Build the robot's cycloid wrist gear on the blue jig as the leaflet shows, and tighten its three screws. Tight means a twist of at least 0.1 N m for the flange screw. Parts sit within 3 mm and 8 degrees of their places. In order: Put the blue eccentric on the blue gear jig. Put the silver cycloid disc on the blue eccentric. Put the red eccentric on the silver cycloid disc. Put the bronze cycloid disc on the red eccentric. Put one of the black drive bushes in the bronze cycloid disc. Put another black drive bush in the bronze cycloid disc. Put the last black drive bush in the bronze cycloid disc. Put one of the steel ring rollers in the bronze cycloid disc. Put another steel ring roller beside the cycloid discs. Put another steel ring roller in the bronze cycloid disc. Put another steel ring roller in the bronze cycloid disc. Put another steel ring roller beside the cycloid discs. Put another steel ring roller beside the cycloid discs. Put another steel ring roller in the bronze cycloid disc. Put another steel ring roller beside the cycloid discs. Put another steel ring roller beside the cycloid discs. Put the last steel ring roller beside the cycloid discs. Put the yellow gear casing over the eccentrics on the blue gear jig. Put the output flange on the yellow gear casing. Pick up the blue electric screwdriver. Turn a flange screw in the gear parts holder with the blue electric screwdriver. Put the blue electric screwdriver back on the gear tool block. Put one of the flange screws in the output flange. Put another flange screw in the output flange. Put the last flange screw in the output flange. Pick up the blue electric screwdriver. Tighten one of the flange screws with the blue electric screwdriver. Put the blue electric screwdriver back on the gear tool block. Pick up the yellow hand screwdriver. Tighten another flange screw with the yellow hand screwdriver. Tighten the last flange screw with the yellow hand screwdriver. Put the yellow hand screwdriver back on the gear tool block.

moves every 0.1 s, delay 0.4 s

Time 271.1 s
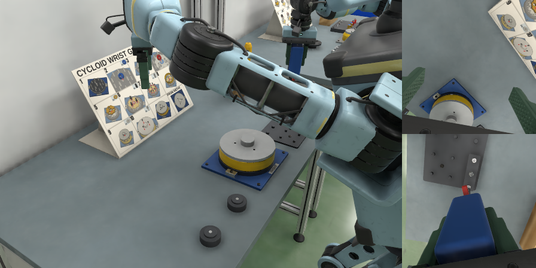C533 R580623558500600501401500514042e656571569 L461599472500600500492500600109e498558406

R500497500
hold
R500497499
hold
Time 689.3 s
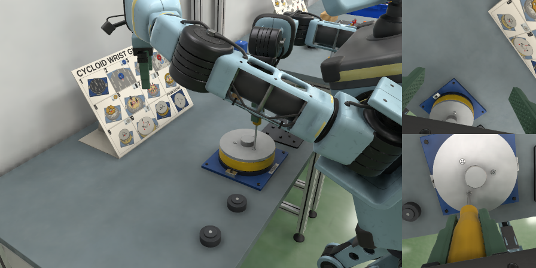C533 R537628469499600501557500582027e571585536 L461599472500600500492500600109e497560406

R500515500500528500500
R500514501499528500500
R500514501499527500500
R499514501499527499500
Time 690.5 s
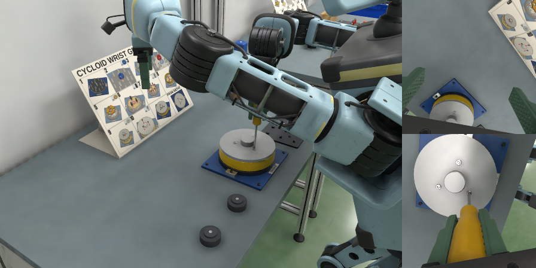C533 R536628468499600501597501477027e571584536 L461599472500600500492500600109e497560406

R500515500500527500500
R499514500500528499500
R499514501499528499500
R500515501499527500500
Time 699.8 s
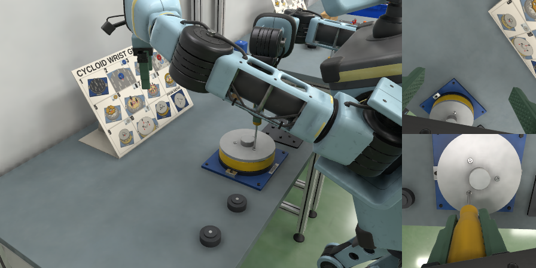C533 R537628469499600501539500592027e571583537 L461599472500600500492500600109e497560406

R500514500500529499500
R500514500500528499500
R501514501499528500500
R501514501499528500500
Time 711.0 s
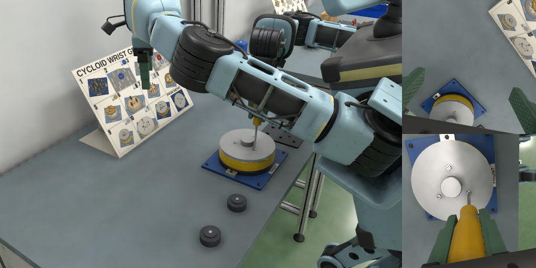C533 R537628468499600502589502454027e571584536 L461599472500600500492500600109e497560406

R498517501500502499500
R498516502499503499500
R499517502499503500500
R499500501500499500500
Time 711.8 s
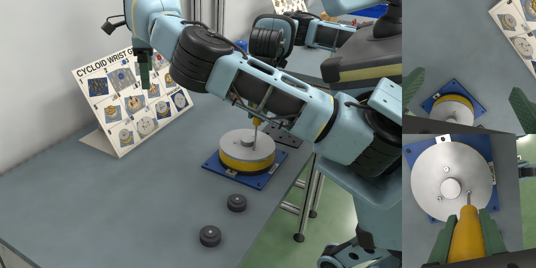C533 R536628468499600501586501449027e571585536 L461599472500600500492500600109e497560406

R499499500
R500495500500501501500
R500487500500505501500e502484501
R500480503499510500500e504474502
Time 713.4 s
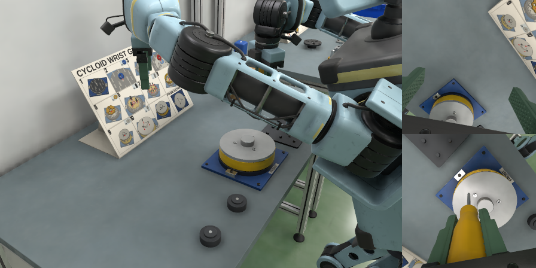C533 R542615494499600500538501407027e589575554 L461599472500600500492500600109e497560405

R509502536500519499500
R510500536500520500500
R510500536500520500500
R510501536500519500500
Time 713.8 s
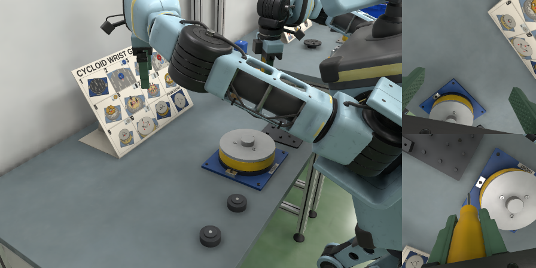C533 R547615509499600500510500400027e602575562 L461599472500600500492500600109e497560405

R510500536500519500500
R510499536500519500500
R510499536500519500500
R510499536500519500500e524499505
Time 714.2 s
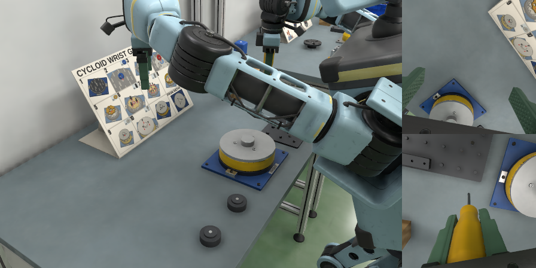C533 R551616525499600500480500402027e614577568 L461599472500600500492500600109e497560405

R509500537500519499500
R510501536500519500500
R509501535501520500500
R509501535501520500500
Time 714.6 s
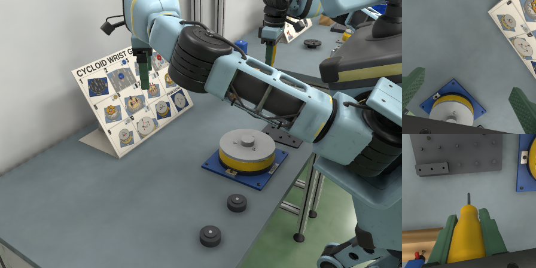C533 R555615541499600500453499412027e625578571 L461599472500600500492500600109e497560405

R509500537500519500500
R509500536500519500500
R509500536500519500500
R509500536500519500500
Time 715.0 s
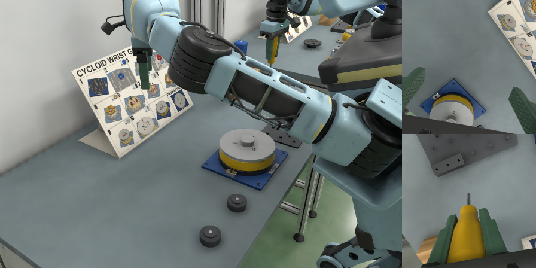C533 R559616557499600501429500430027e633579572 L461599472500600500492500600109e497560405

R509500536500519500500e509499500
R510500537500519500500
R508500536501519500500
R506500535501520500500
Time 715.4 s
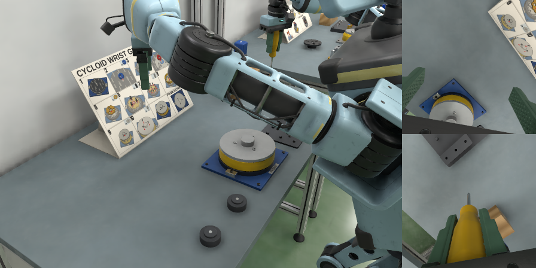C533 R563616573499600500412499453027e638580572 L461599472500600500492500600109e497560405

R499500534500520500500
R491501532500519500500
R482501529500519500500
R476500527501519500500
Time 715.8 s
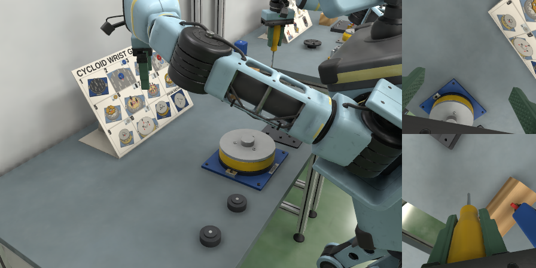C533 R566616588499600500402499480027e639580572 L461599472500600500492500600109e497560405

R472500526501519500500
R470501525501519500500
R472504524500518500500
R476506520501517501500
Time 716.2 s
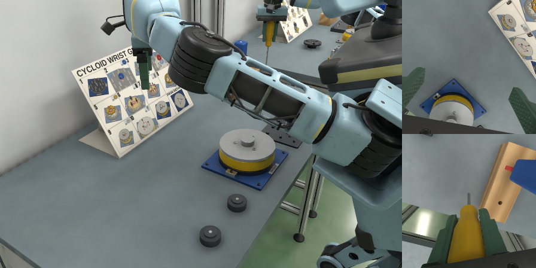C533 R560616602499600500400499510027e629579571 L461599472500600500492500600109e497560406

R484512514501515501500
R490518507501512500500
R496516503500508500500
hold
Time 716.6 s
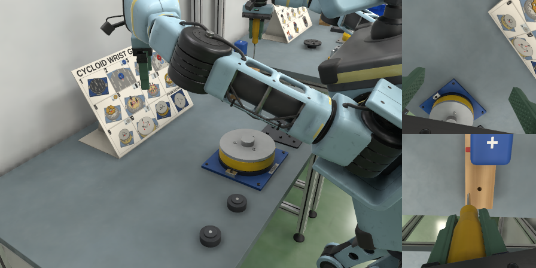C533 R548618612499600500407499537027e609578566 L461599472500600500492500600109e497560406

hold
hold
hold
hold
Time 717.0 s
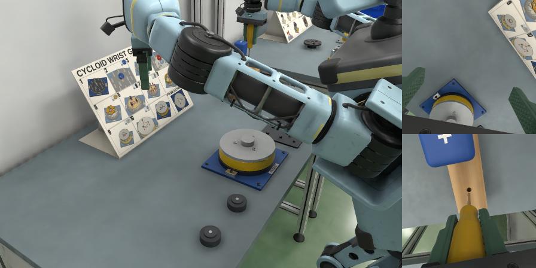C533 R546623614499600500412499548027e605580565 L461599472500600500492500600109e497560406

R500501500
R499503500
R499505499
R499506499
R500506500
R500506500
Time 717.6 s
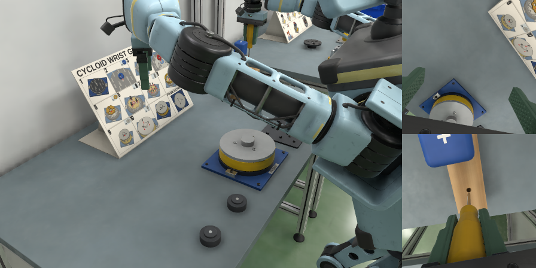C533 R546623614499600500412499548027e605580565 L461599472500600500492500600109e497560406

R500506500
R500506500
R500505500
R500505500
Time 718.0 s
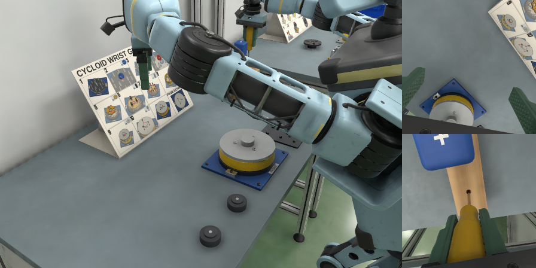C533 R546626613499600500412499548027e606581565 L461599472500600500492500600109e497560406

R500505500
R500506500
R500506500
R500505500
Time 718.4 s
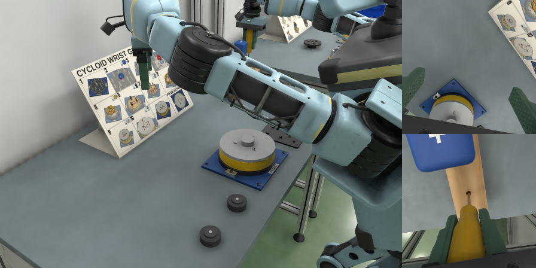C533 R545628613499600500412499548027e606583565 L461599472500600500492500600109e497560406

R500505500
R500505500
R500505500
R500506499
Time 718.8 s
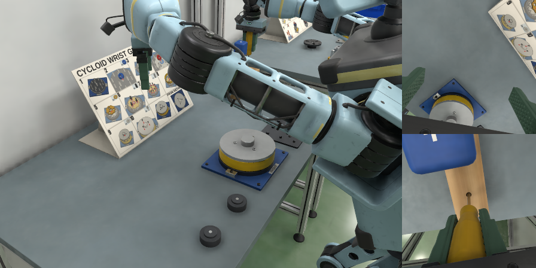C533 R545631613499600500412499548027e606584566 L461599472500600500492500600109e497560406

R500506499
R500506500
R500505500
R500505500
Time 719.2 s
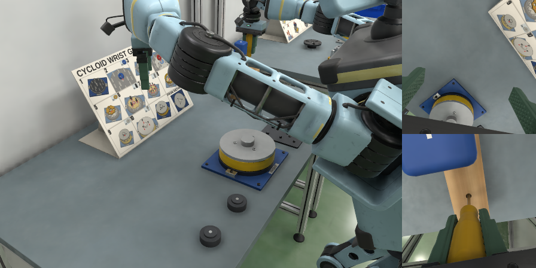C533 R545633613499600500412499548027e607585566 L461599472500600500492500600109e497560406

R500505500
R500506501
R500506500
R500506500
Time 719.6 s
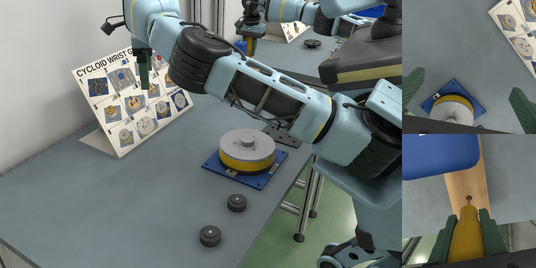C533 R545636613499600500412499548027e607586566 L461599472500600500492500600109e497560406

R500506500
R500505500
R500505500
R500505500
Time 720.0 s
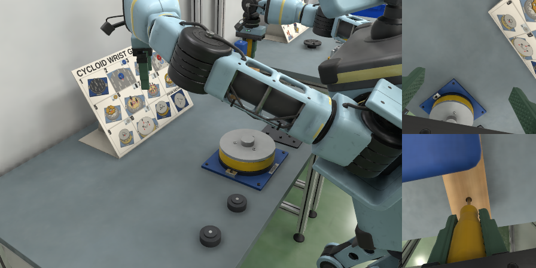C533 R545639613499600500412499548027e607588566 L461599472500600500492500600109e497560406

R500504500
R500503500
R500503500
hold
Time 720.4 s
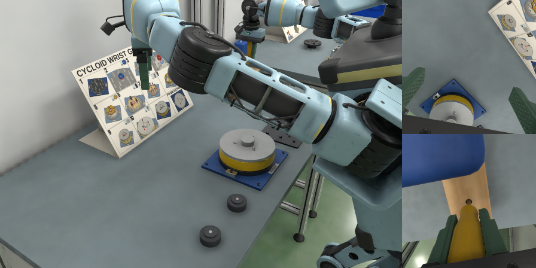C533 R545641613499600500412499548027e607589566 L461599472500600500492500600109e497560406

R500501500
R500501500
R500501500
R500501500
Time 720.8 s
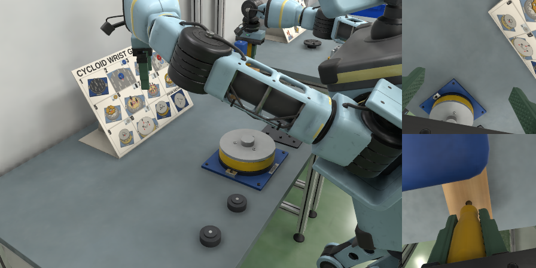C533 R545643613499600500412499548027e607589566 L461599472500600500492500600109e497560406

R500502500
R500502500e499497499
R500502500
hold
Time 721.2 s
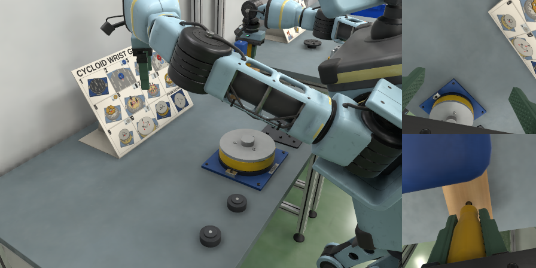C533 R545643613499600500412499548027e607590566 L461599472500600500492500600109e497560406

R500503500
R500500500 L500499500
hold
hold
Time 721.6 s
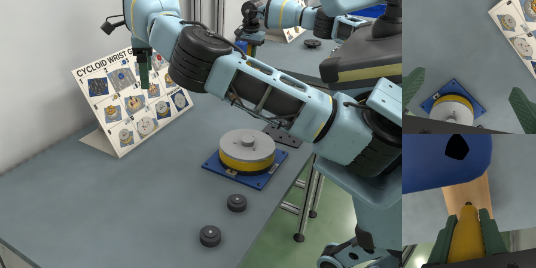C533 R545644613499600500412499548027e607589566 L461599472500600500492500600109e497560406

hold
hold
hold
R500500500500500500540
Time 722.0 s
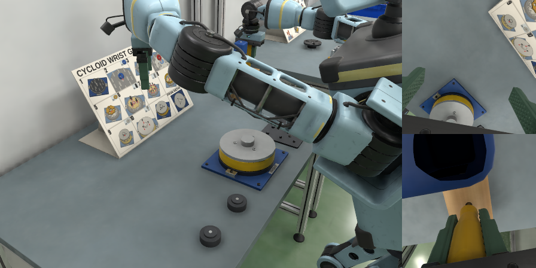C533 R545644613499600500412499548027e607589566 L461599472500600500492500600109e497560405

R500500500500500500540
R500500500500500500540
R500500500500500500540
R500500500500500500540
R500500500500500500540
hold
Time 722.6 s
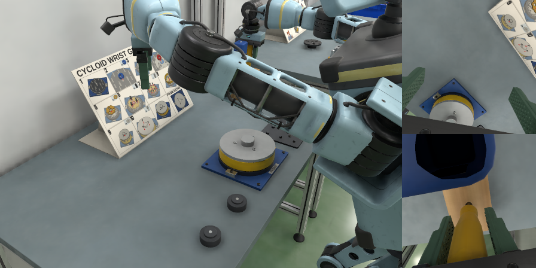C533 R545644613499600500412499548056e607589566 L461599472500600500492500600109e497560405

hold
hold
hold
hold
